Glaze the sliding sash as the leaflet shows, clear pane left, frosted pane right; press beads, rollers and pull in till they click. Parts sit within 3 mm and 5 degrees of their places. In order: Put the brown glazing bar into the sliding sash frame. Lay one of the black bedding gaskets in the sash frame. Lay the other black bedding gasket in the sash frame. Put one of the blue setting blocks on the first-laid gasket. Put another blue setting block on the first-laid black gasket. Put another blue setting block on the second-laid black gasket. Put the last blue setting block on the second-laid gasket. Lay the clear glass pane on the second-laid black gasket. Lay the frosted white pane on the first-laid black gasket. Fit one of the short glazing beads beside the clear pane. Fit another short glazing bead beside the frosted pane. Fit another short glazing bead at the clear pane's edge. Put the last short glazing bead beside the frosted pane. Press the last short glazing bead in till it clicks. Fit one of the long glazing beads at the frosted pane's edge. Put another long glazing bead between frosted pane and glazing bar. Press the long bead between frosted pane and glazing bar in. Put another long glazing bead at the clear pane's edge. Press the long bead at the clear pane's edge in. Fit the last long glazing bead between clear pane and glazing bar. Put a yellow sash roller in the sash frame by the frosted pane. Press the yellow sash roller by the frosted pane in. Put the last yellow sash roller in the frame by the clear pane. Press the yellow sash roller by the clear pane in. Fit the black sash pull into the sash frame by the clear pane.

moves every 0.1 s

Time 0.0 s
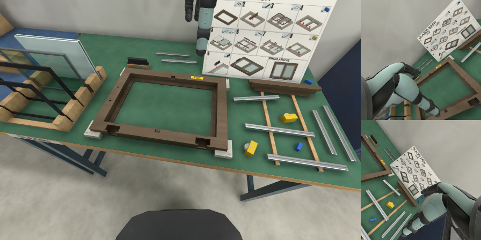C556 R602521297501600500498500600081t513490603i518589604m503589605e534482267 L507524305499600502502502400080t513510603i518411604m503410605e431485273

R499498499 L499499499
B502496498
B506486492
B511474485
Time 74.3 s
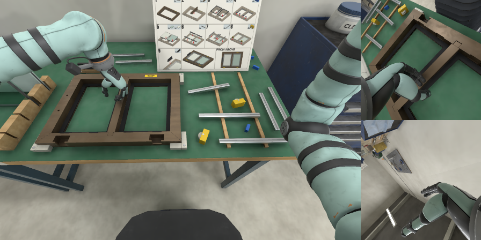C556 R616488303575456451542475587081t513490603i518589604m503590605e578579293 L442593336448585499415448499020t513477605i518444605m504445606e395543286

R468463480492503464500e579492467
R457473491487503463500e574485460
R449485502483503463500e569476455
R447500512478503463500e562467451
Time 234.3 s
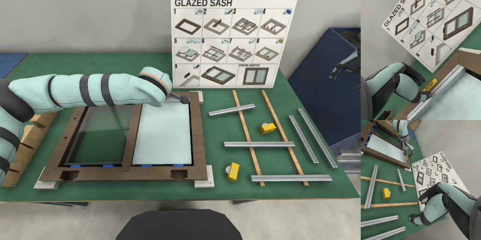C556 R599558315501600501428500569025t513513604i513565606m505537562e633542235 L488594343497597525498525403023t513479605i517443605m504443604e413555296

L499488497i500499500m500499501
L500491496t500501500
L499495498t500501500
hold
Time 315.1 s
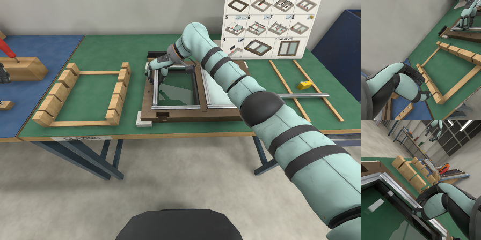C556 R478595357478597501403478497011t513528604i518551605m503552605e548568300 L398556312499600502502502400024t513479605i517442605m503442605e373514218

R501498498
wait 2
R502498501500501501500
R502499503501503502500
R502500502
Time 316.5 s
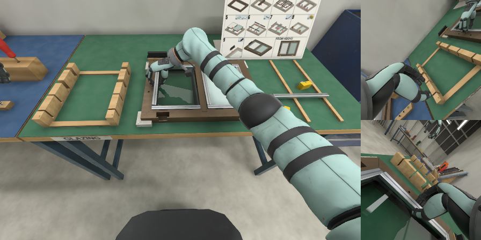C556 R478598358476597500403476500014t513526605i518552605m503553605e548569300 L398556312499600502502502400024t513479605i517442605m503442605e373514218

Rt500499500i500502500m500502500
R498497498t500498500i500503500m500503500
R496497498t500495500i500505500m500505500
R499493499t500495500i500504500m500503500
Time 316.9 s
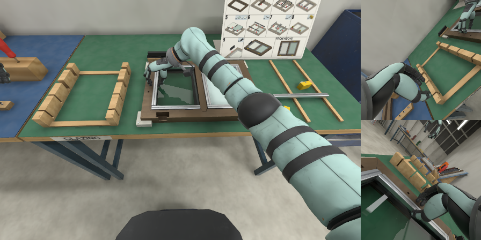C556 R476598358476597501403476500020t512523605i518555605m503556605e547568300 L398556312499600502502502400024t513479605i517442605m503442605e373514218

R501489499t500496500
R497488499t500499500
R493490499i499500500
R493497499
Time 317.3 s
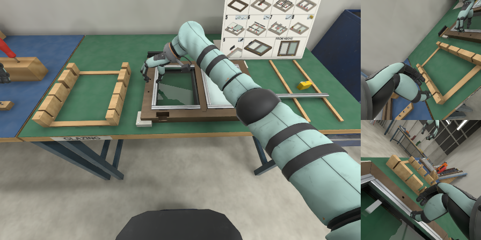C556 R474594359476597500403476500025t512520605i518558605m503558605e545565300 L398556312499600502502502400024t513479605i517442605m503442605e373514218

R496503499
R498505499
R499505499
hold
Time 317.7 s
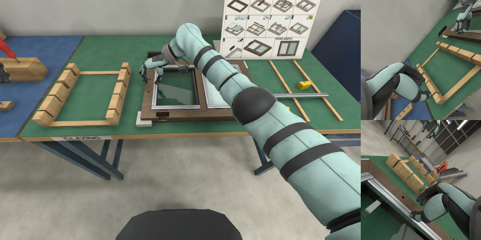C556 R473595359477597501403477500025t513520605i517558605m503558605e542565300 L398556312499600502502502400024t513479605i517442605m503442605e373514219

Rt500501500
R500498498
R501493498
R501488498
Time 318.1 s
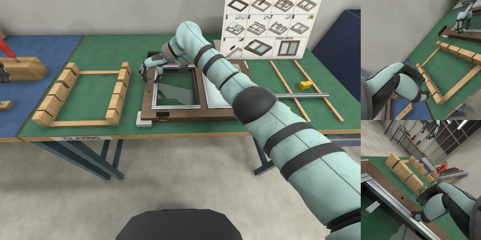C556 R473594359477597500403477500024t513521605i517558605m503558605e543564300 L398557312500600501502501400024t513479605i517442605m503442605e373514218

R502487497500500501500
R503491496
hold
hold
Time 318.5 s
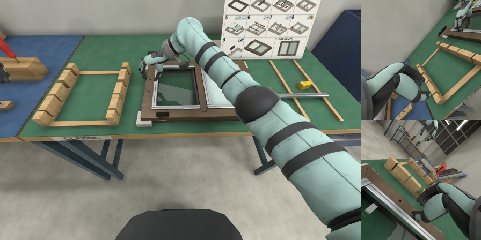C556 R473591358476597500403476500024t513521605i517558605m503558605e544564300 L398556312499600502502502400024t513479605i517442605m503442605e373514218

hold
R512499498500503500500t500497500i500503500m501503500
R525498496499507499500
R539498494498511499500
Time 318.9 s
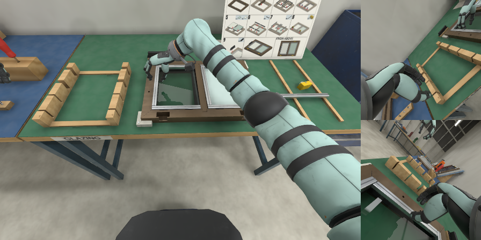C556 R478591358477597501403477506028t513519605i517560605m504560605e551568300 L398557312500600502502502400024t513479605i517442605m503442605e374514218

R550498493498514499500m500501500
R554498494498515498500
R554499495498516498500
R554499496497516498500
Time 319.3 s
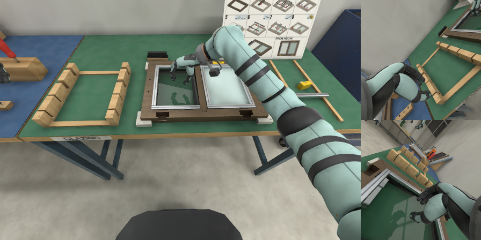C556 R503591355481598505407480532030t512518605i517561605m504561605e574576296 L398556312499600502502502400024t513479605i517442605m503442605e373514218

R554499497497515498500
R553500497497515498500
R553501497498516498500
R554501497498516498500
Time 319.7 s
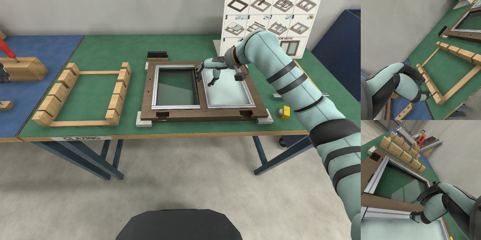C556 R527592354485599506417484554030t512518605i517561605m504561605e593577288 L398556312500600502502502400024t513479605i517442605m503442605e373514218

R555500496497516498500
R554498494498516497500
R552498493498515497500
R551498494498515498500
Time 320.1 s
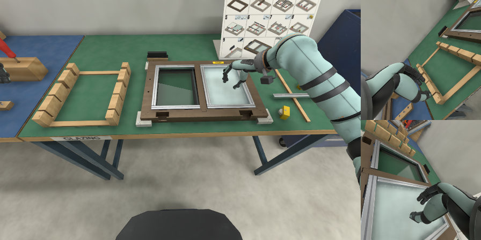C556 R550592352490599506432489573030t512518605i517561605m504561605e608575278 L398556312499600502502502400024t513479605i517442605m503442605e373514218

R552498496498516498500e523494479
R552499497497516498500
R552500497497516498500
R553499498498515497500
